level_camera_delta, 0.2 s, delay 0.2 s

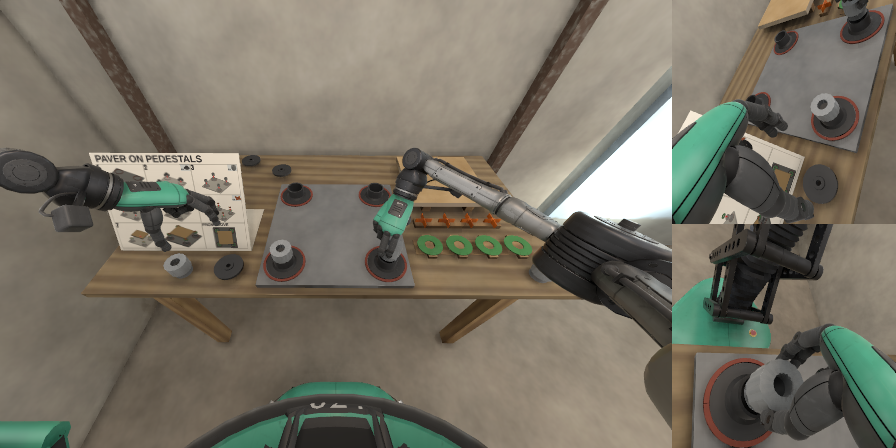R 150 491 359, 0 100 0, -55 0 -84, 50, tips 15 13 125, 24 78 125, 6 77 125, -10 42 56, -22 41 51. L -298 354 293, 0 100 0, -70 0 -71, 84, tips 15 2 124, 23 -96 126, 6 -96 125, -10 -40 66, -21 -39 59. Base. Head 0 45. Camera 586, 0 75 66, 100 0 0

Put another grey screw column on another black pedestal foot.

R499502500501498500485t503534491i498483497m500482495r500499501l501500500 L500500500500500500501t500500500i500500500m500500500r500500500l500500500 B500500500
